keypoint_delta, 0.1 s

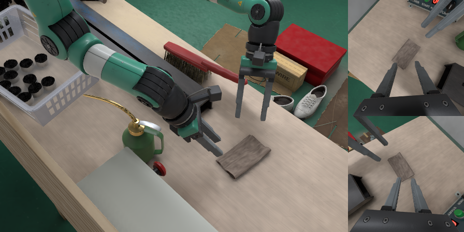R 91 753 508, 54 84 3, 5 0 -100, 28. L 181 757 601, -8 84 -53, -99 0 16, 50. Base. Camera 852, -1 79 62, 100 1 0

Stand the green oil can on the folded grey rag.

R495484486 L484490487475502523477503494 B500500500
